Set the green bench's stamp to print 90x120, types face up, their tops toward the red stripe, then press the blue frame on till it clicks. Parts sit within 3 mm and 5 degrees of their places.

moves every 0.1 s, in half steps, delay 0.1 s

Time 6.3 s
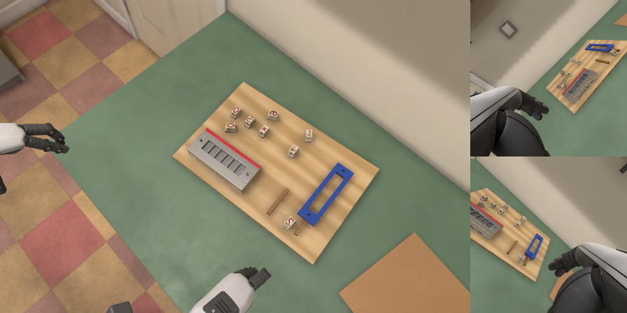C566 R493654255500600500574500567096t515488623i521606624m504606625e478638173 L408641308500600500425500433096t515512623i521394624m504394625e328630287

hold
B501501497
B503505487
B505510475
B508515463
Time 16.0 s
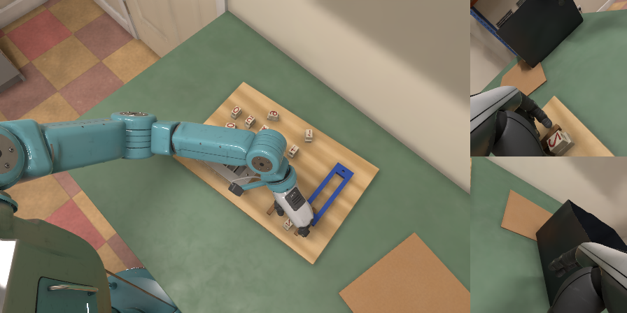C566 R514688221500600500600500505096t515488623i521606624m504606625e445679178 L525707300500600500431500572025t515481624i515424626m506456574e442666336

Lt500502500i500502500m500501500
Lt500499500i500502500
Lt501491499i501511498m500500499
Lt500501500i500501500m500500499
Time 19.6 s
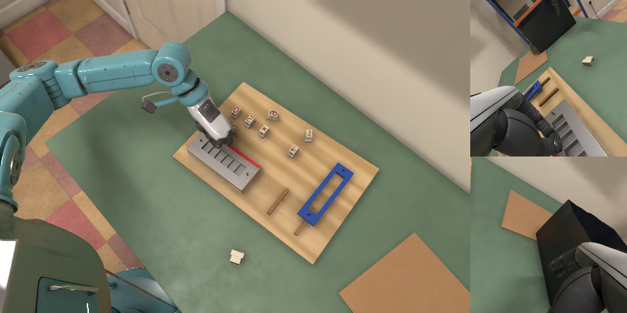C566 R514688221500600500600500505096t515488623i521606624m504606625e445679178 L482692344501600500422501562000t515459624i517450625m506456570e395653358

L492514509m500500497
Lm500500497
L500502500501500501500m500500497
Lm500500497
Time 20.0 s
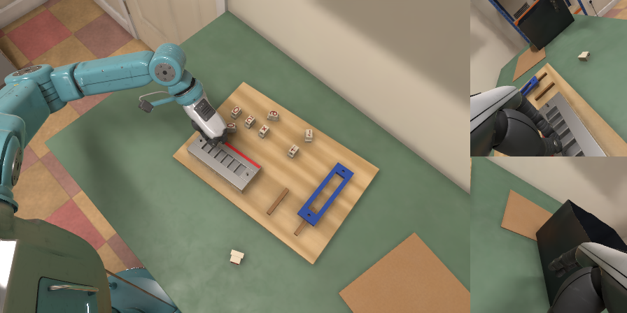C566 R514688221500600500600500505096t515488623i521606624m504606625e445679178 L480695345500600499422501562000t515459624i517450625m506456566e393654356

L501500499m500500497
L508488491t502488495i502511495m500500499
L522470480t501502499i500497500m500501504
L540464461500504500500t501516500i499482500m500501509
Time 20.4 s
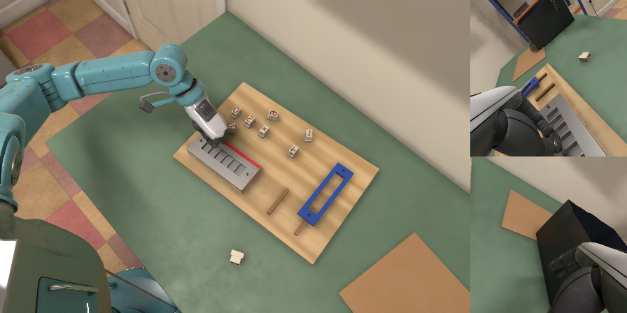C566 R514688221500600500600500505096t515488623i521606624m504606625e445679178 L481693344500600499422500562000t515459624i517449625m506456564e393654357

L558474442500506500500t500520501i498480501m500500509
L570486431500506500500i499482500
L572494428499506499500i499491500
L574498427499506499500m500500501
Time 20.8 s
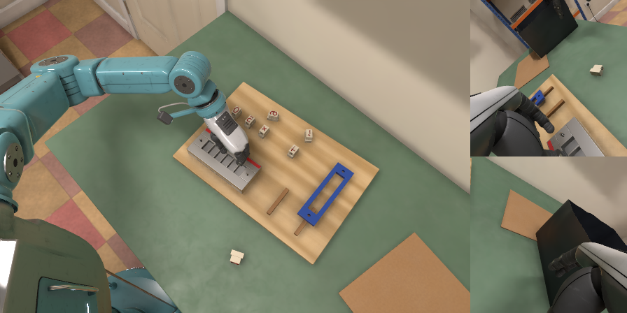C566 R514688221500600500600500504096t515488623i521606624m504606625e445679178 L495688330500600500424500565021t515478625i515428625m506456574e410652360

L575498425499506499500e590532467
L574498424499508499500
L575500422499508499500
L574500427500506497500
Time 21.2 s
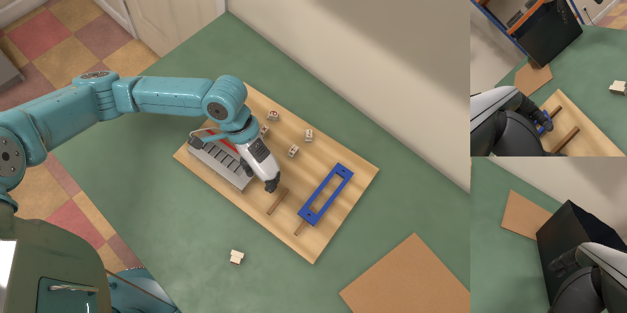C566 R514688221500600500600500504096t515488623i521606624m504606625e445679178 L509688316500600499427500569023t515479625i515427625m506457574e425657354

L570498431500506497500
L558498440500506500500
L546498453500504500500
L529500470
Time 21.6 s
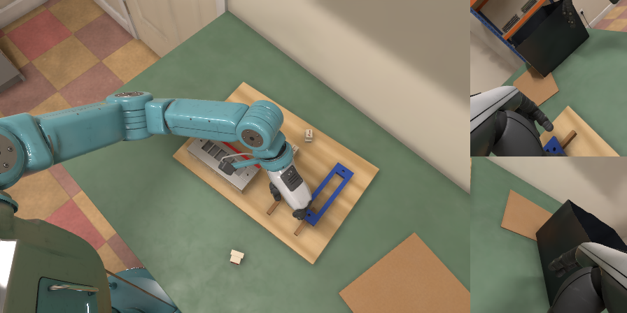C566 R514688221500600500600500504096t515488623i521606624m504606625e445679178 L524688302499600500431500572023t515479625i515427625m506457574e444660342

hold
hold
hold
L497500497501500499500t500499500i500501500
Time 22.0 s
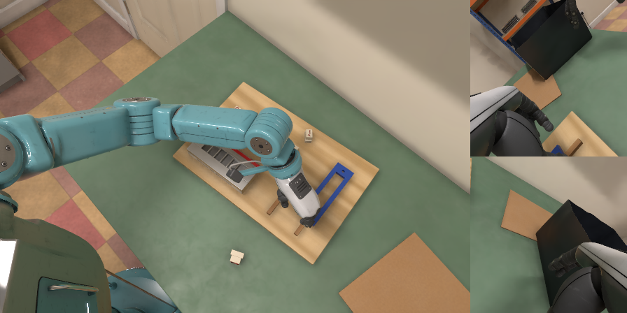C566 R514688221500600500600500505096t515488623i521606624m504606625e445679178 L525688300500600500431500572023t515479625i515427625m506457574e446660341

L488500483507494493500t500505500i500495500
L478502468513488487500
L467502454520484483500i500495500
L459502447524480481500
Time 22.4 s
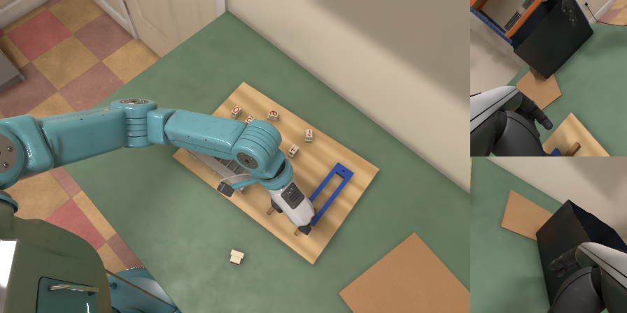C566 R514688221500600500600500505096t515488623i521606624m504606625e445679178 L522688296506600506427500568028t515483625i515423626m506457574e443661341

L454504447525478480500
L452506448525478480500
L448506450527480481500
L445508450528478483500
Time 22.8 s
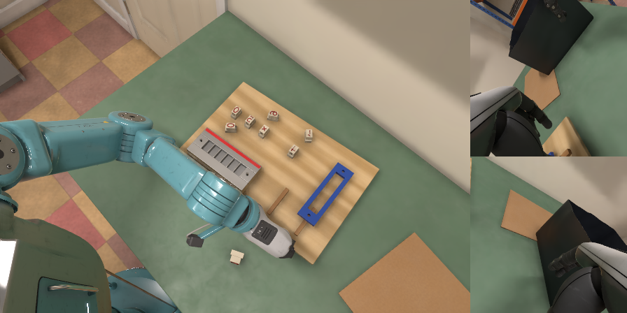C566 R514688221500600500600500505096t515488623i521606624m504606625e445679178 L513689285518595526417501556030t515484625i515422625m506457574e438668336

L444512451529478484500
L441516452531478485500
L438520454531478485500
L440524456528480488500
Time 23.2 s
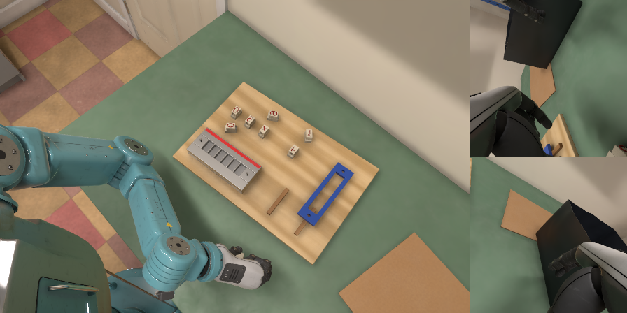C566 R514688221500600500600500504096t515488623i521606624m504606625e445679178 L501691276523585548409501542030t515484625i515422625m506457574e436675324

L451532467522484491500
L467536477517490494500e472520459
L481526488
L493510496503498500500
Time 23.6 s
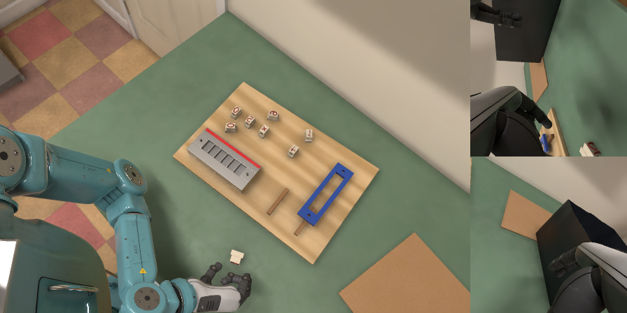C566 R514688221500600500600500505096t515488623i521606624m504606625e445679178 L491698270522575562406501533030t515484625i515422625m506457574e432680313

hold
hold
hold
hold
L503520508507500498500
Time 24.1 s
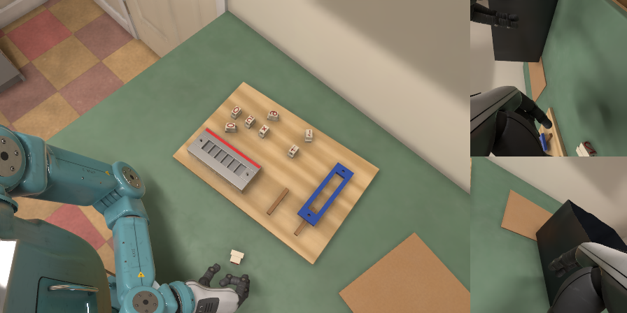C566 R514688221500600500600500505096t515488623i521606624m504606625e445679178 L491698270522575563405501532030t515484625i515422625m506457574e431681312

L503540517513500496500
L505552524515500495500
L506554525515500495500
L507546524
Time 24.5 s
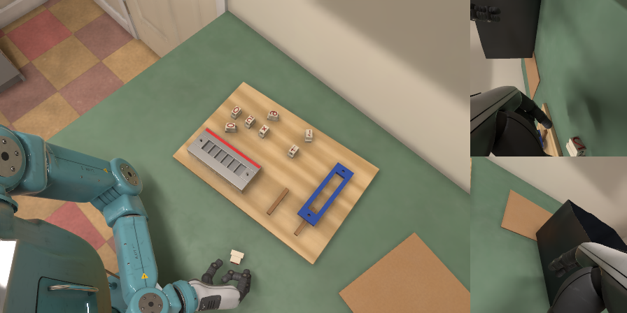C566 R514688221500600500600500505096t515488623i521606624m504606625e445679178 L492707275524567570405500532030t515484625i515422625m506457574e429681314

L507536521
L506526517500500500500
L504518513
L502510507
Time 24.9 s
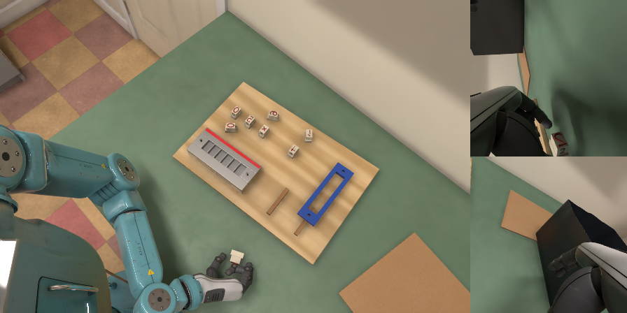C566 R514688221500600500600500505096t515488623i521606624m504606625e445679178 L494713278524566571405500532030t515484625i515422625m506457574e427681317

hold
L500500500
hold
Lt500495500i500503500
Lt500493500i500505500
Lt500493500i500505500
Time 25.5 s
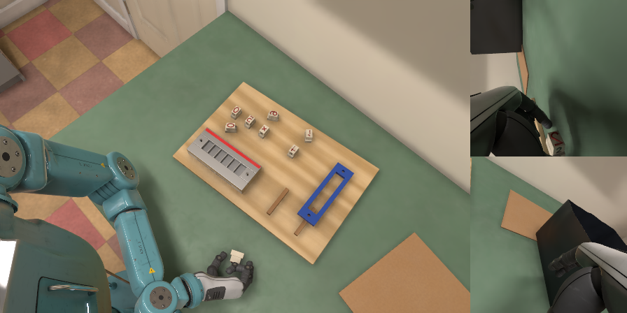C566 R514688221500600500600500505096t515488623i521606624m504606625e445679178 L494714279524566571405500532027t515482625i515423626m506457574e427681317

Lt500494500i500505500
Lt500495500i500505500
Lt500495500i500506500
Lt500495500i500506500
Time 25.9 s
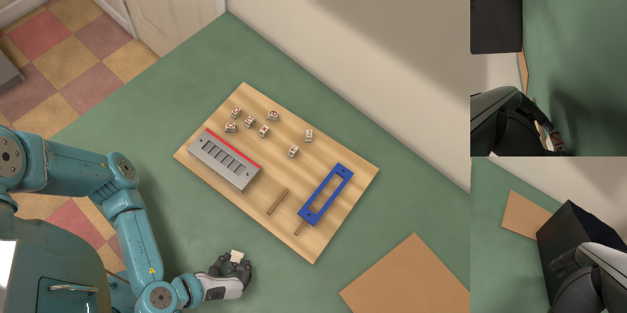C566 R514688221500600500600500505096t515488623i521606624m504606625e445679178 L494714279524566571405500532018t515475625i515429626m506457574e427681317

Lt500494500i500506500
Lt500495500i500506500
Li500504500
Lt501494498i501506498m500500499
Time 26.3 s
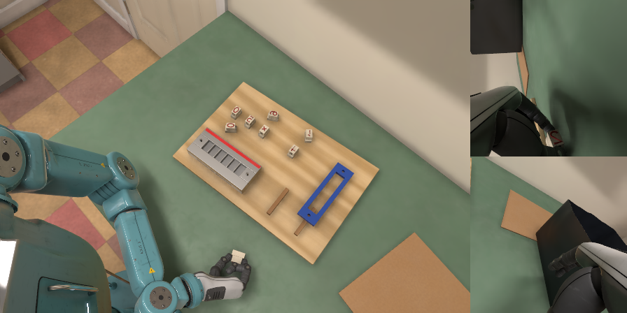C566 R514688221500600500600500505096t515488623i521606624m504606625e445679178 L494714279524566571405500532010t515470625i515435626m506457574e427681317

Lt501488496i502512496m500500497
Lt502483494i503516494
Li502515495m500500497
Li502516495m500500497
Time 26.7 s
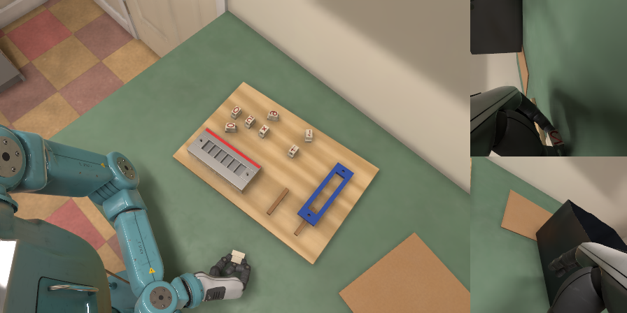C566 R514688221500600500600500505096t515488623i521606624m504606625e445679178 L494714279524566571405500532008t515469624i516436625m507456572e427681317

Lm500500497
Lm500500497
L500496500
L500478500m500500497
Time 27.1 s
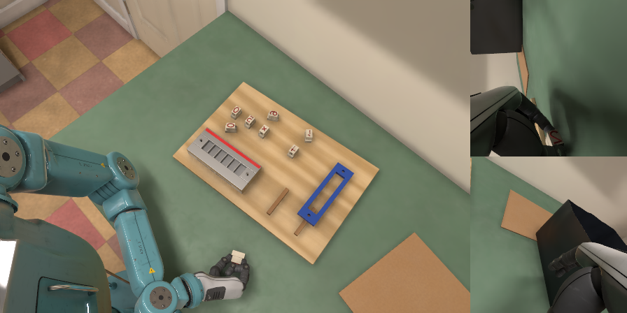C566 R514688221500600500600500505096t515488623i521606624m504606625e445679178 L494714279524566571405500532007t515468624i515436625m507456568e427681317

L500458500
L500446500m500500497e517494503
L500442500
L500440500
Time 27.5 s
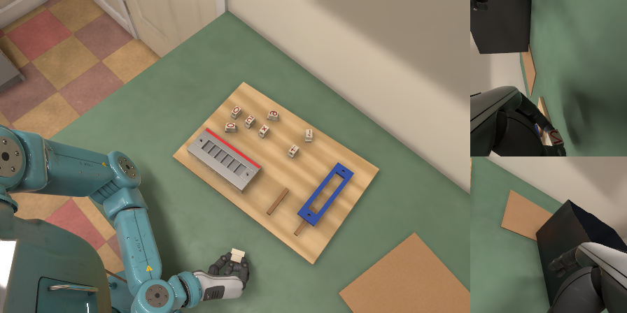C566 R514688221500600500600500505096t515488623i521606624m504606625e445679178 L494706279524566571405500532007t515468624i515436625m507456565e429680318

L501438501m500499498e497508480
L502438507496498501500e480514472
L500442517490494502500e474514469
L503454531482490505500e474510478
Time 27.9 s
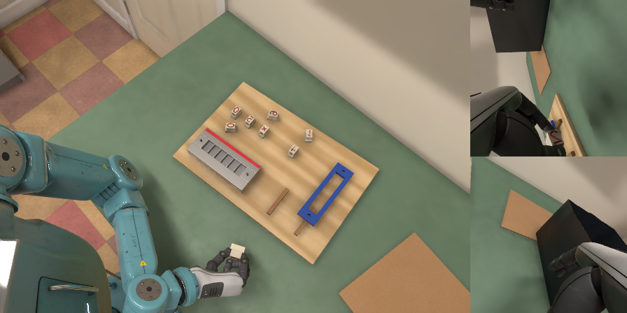C566 R514688221500600500600500505096t515488623i521606624m504606625e445679178 L494693279523567570405500532008t515468624i515436625m507455563e428681315

L506470542473488508500e473510482
L508484549469486509500e473508488
L508492549468484508500e480504498
L511496546466484506500
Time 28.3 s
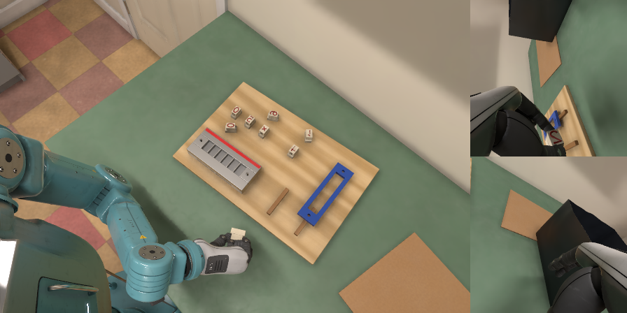C566 R514688221500600500600500505096t515488623i521606624m504606625e445679178 L495687288513582556402500522008t515468624i515436625m507455562e422683311

L511498544468484505500
L512498542466484503500
L513498544466484503500
L515498542466486503500e502498513
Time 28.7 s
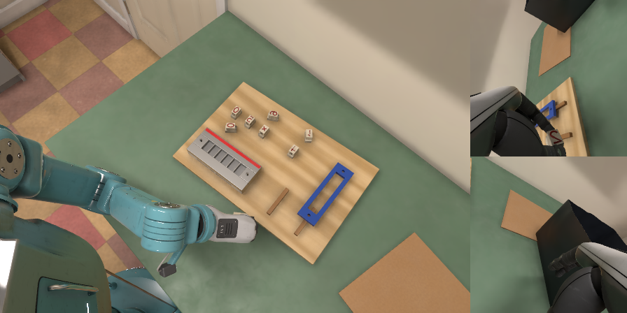C566 R514688221500600500600500505096t515488623i521606624m504606625e445679178 L496687296505593538401500512008t515468624i515436625m507455562e421683312

L516498541466486501500e503496517
L519498541466484501500
L522500541466484501500
L523500539465486499500
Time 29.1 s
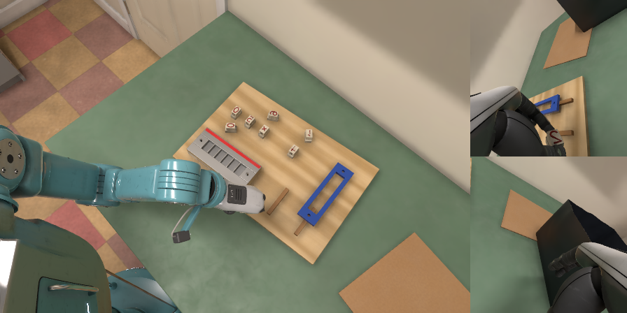C566 R514688221500600500600500505096t515488623i521606624m504606625e445679178 L500686303500599513400500501008t515468624i515436625m507455562e421683314

L523500539466486498500
L526500542466484495500e503494520
L528502543466484495500e503492528
L529502545466484495500e507494515
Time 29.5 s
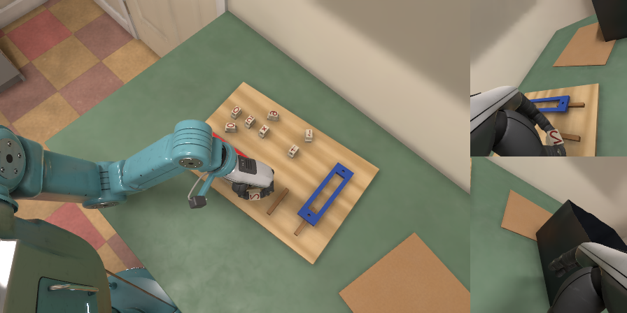C566 R514688221500600500600500505096t515488623i521606624m504606625e445679178 L505687311502599488400500490008t515468624i515436625m507455562e423682315

L530502543466484495500
L530502543466486492500
L532502545467486491500t501485496
L533502549467484491500
